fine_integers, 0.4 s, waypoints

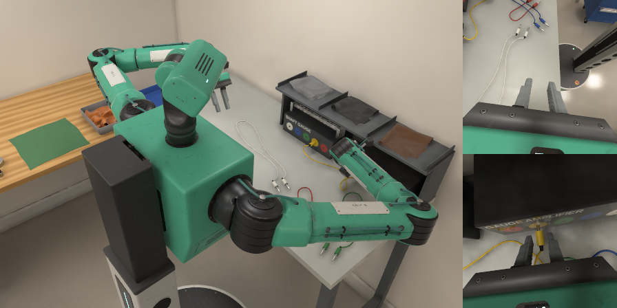R 702 -133 891, 58 -2 -82, -3 -100 0, 26. L 435 319 1070, -11 -58 -81, -99 17 1, 29. Base. Camera -351 -667 1891, 49 59 -64, 76 -64 0
70182,-13267,89097,29866,-417,9474,2560,43522,31860,107017,16767,-19828,5375,2880,0,0,0

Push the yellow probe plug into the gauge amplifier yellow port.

70195,-13302,89122,29866,-424,9481,864,43522,31857,107007,16768,-19826,5373,2793,-1,-2,0
